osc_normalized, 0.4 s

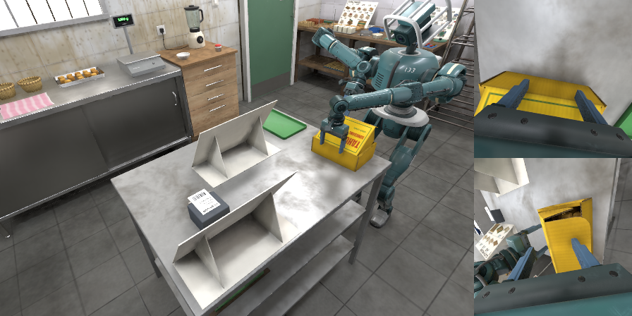R 462 -36 1011, 63 8 -78, -77 -6 -63, 70. L 609 19 908, 0 0 -100, 3 -100 0, 90. Base. Camera 1543 588 1634, -46 -65 -60, -79 61 -6

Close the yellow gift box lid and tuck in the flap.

[0.090, 0.004, -0.098, -0.003, -0.117, -0.002, -0.28, 0.000, 0.000, 0.000, 0.000, 0.000, 0.000, -0.63, 0.000, 0.000, 0.000]
